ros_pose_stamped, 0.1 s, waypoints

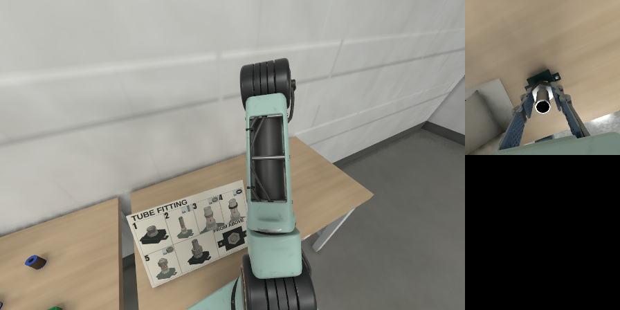R 356 -258 78, 1 0 -100, -16 -99 0, 41. Base. Camera -4 97 790, 67 -34 -66, -45 -89 0
pose: {position: {x: 0.3556, y: -0.2581, z: 0.0776}, orientation: {x: 0.997, y: -0.079, z: 0.003, w: 0.002}}
gripper: {position: 0.0406}
base: {forward: 0.0000, left: 0.0000, turn_left: 0.000}

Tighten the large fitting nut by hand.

pose: {position: {x: 0.3539, y: -0.2573, z: 0.0778}, orientation: {x: 0.955, y: -0.297, z: 0.003, w: -0.002}}
gripper: {position: 0.0367}
base: {forward: 0.0003, left: -0.0004, turn_left: 0.000}
